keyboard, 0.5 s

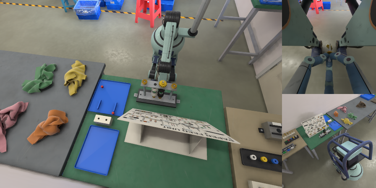R 195 1271 841, 16 43 89, 81 45 -37, 2, tips 0 -8 147, 9 5 146, -7 5 146. Base. Camera 1484, -2 88 48, 100 3 0

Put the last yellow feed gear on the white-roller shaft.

> a8 r12 s15 k2 z5
